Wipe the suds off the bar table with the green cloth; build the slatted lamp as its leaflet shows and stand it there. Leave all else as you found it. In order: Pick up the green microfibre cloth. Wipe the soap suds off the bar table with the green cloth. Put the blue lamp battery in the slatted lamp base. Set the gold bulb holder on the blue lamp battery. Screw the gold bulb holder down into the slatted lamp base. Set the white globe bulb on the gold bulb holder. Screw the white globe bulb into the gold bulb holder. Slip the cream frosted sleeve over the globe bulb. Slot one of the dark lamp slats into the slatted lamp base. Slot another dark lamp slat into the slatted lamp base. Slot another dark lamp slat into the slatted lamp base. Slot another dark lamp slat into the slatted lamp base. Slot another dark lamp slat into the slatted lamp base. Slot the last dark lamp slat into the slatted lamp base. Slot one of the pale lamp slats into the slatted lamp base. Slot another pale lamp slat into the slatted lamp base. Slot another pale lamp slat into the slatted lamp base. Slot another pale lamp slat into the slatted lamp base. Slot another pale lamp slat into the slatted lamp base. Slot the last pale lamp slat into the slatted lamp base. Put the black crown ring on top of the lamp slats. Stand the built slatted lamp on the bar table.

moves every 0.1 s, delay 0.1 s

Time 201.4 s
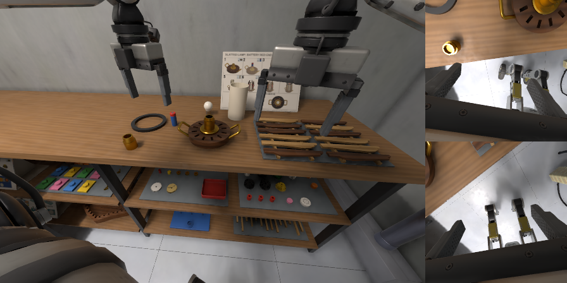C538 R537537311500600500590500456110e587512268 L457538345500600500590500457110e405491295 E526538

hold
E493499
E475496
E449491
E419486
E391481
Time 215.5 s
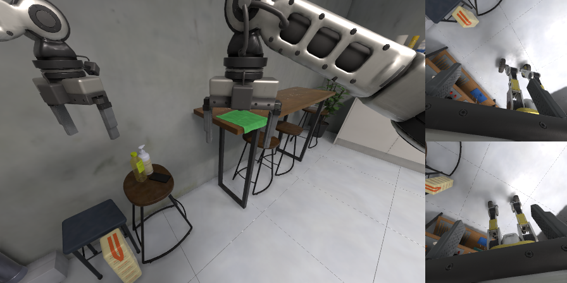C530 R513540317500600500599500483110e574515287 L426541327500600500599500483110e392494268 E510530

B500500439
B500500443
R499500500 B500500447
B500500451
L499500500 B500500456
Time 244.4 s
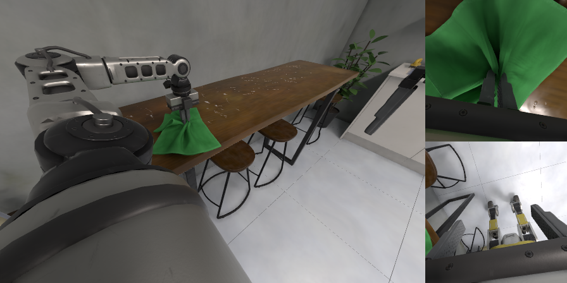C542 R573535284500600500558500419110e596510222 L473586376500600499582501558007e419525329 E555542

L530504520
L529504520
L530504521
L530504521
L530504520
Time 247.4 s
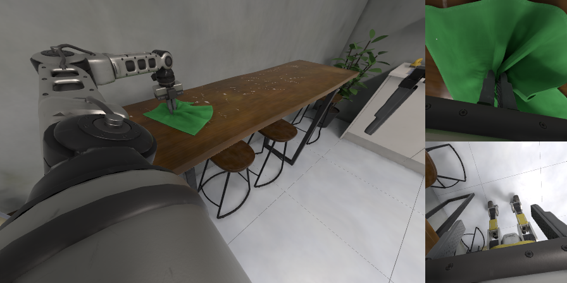C542 R573535284500600500558500419110e595510222 L452586395500600500582499558007e420524330 E555542

L468504481
L468504481
L469504481
L469504481
L469504481
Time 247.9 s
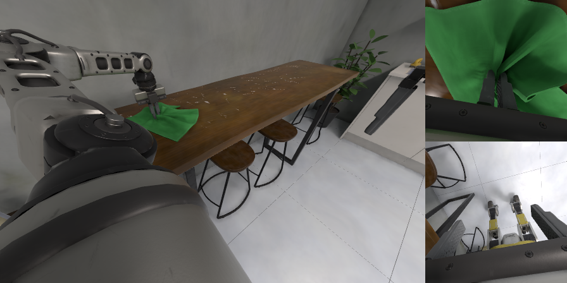C542 R573535284500600500558500419110e595510222 L436586385500600500582499558007e411516319 E555542

L469504481
L469504481
L469504481
L469504481
L469504481
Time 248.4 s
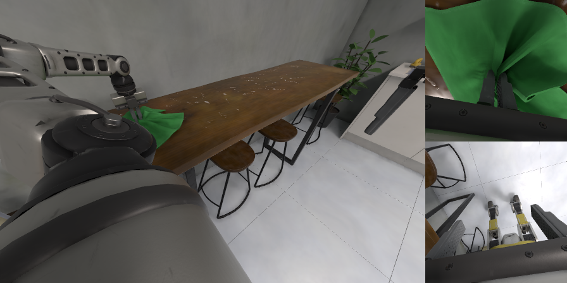C542 R573535284500600500558500419110e595510222 L420586375500600500582500558007e405512307 E555542

L471504482
L477504485
L484504490
L492504495
hold
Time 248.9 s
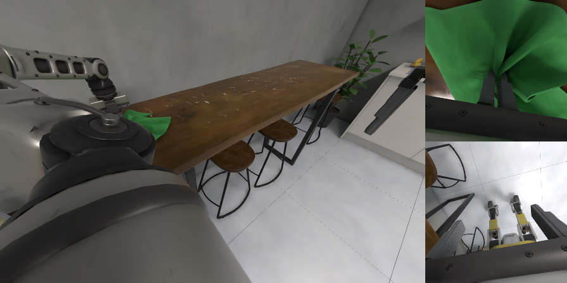C542 R573535284500600500558500419110e595510222 L408586367500600500582500558007e402511299 E555542

hold
L500504492
L503504474
L500504461
L484503462
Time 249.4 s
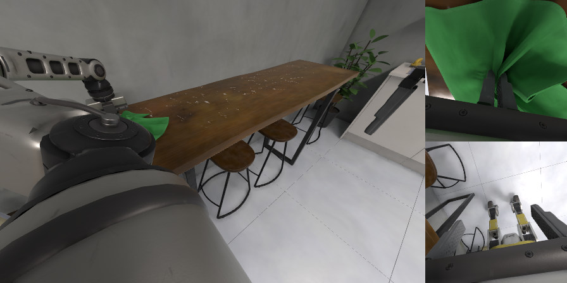C542 R573535284500600500558500419110e595510222 L408586360500600500582500558007e401508290 E555542

L470503475
L468504491
L471504503
L473504508
L473504512501500501500
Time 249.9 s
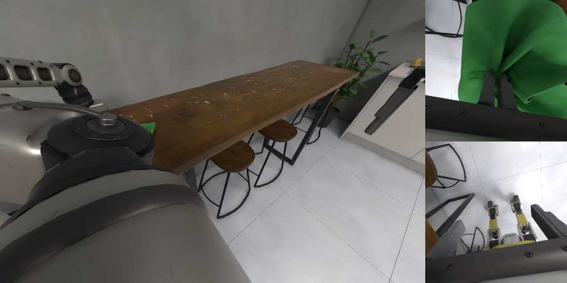C542 R573535284500600500558500419110e595510223 L394586353500600500582500558007e399510285 E555542

L475503520503500503500
L478503527505500504500
L479502530507500505500
L479501530507500505500
L480501530507500505500
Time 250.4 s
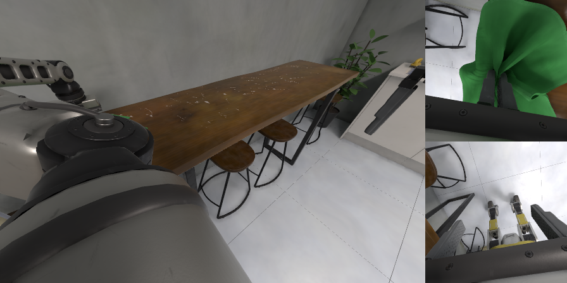C542 R573535284500600500558500419110e595510222 L382586365495600508581500558007e400514293 E555542

L483500531507501505500
L489499535507501505500
L495498538506500505500
L497498539506500505500
L503497537506500504500
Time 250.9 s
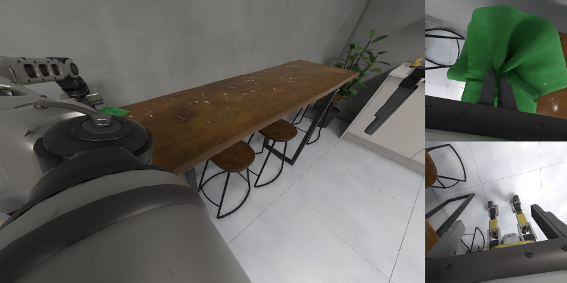C542 R573535284500600500558500419110e596510222 L376585383487597518582500557007e403518306 E555542

L518498531
L530501526502500501500
L535503525502500501500
L535503525
L535503525501500501500
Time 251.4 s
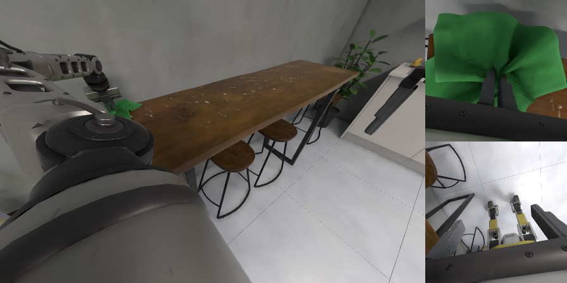C542 R573535284500600500558500419110e596510222 L388585399483596524582500557007e409519317 E555542

L534504525501500501500
L535504525501500501500
L536503525
L536503526501500500500
L536504526502500501500
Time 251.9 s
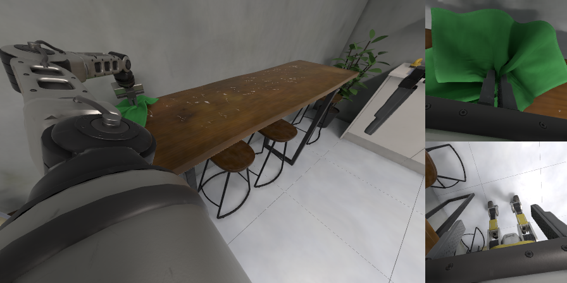C542 R573535284500600500558500419110e596510223 L407586412482595525582501558007e418523328 E555542

L536504525
L537504525501501500500
L536504526501501500500
L535504517500500500500
L531505494497500498500
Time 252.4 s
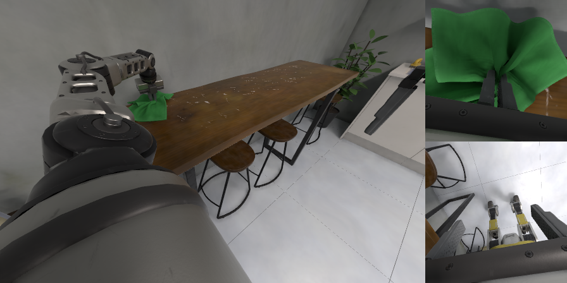C542 R573535284500600500558500419110e596510223 L424586424481594527582500558007e429530338 E555542

L518507476495500496500
L490509470495500497500
L469509471
L460508472497500499500
L458507472
